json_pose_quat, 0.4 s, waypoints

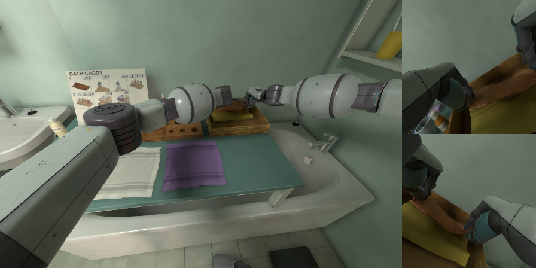R 982 -368 80, 40 0 -91, 91 2 40, 0, tips 20 47 154, 31 66 155, 5 64 155. L 1019 -183 74, 41 0 -91, -91 -1 -41, 0, tips 21 -48 153, 31 -60 154, 5 -59 154. Base. Head -6 41. Camera 240 -8 526, 75 -7 -66, -10 -100 0
{"right": {"position": [0.982, -0.368, 0.080], "rotation": [0.147, 0.684, 0.700, 0.145], "gripper": 0.000, "thumb": [0.020, 0.047, 0.154], "index": [0.031, 0.066, 0.155], "middle": [0.005, 0.064, 0.155]}, "left": {"position": [1.019, -0.183, 0.074], "rotation": [0.150, -0.695, 0.687, -0.149], "gripper": 0.000, "thumb": [0.021, -0.048, 0.153], "index": [0.031, -0.060, 0.154], "middle": [0.005, -0.059, 0.154]}, "base": [0.000, 0.000, 0.000], "head": [-0.099, 0.722]}

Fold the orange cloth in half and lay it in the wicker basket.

{"right": {"position": [0.969, -0.369, 0.063], "rotation": [0.151, 0.683, 0.698, 0.154], "thumb": [0.026, 0.082, 0.138], "index": [0.029, 0.045, 0.144], "middle": [0.007, 0.051, 0.148]}, "left": {"position": [1.003, -0.182, 0.060], "rotation": [0.153, -0.694, 0.686, -0.153], "thumb": [0.025, -0.081, 0.138], "index": [0.028, -0.038, 0.143], "middle": [0.007, -0.049, 0.148]}}
